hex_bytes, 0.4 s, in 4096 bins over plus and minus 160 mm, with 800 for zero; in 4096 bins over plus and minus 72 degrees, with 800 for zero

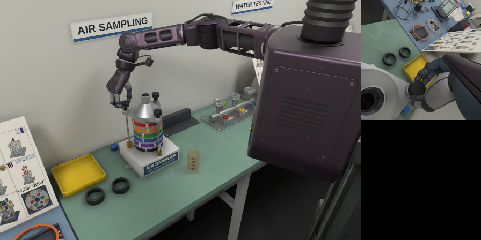R -185 458 813, 11 98 14, -60 18 -78, 22, tips 13 22 104, 20 56 105, 6 56 104, -8 34 51, -17 33 46. Base. Camera 1487, 1 54 84, 100 -1 0

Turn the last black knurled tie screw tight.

7F57F87F47F98DCCDAEB17F37BD82880582880D7F782981980280C7D57FD8117EA800800800
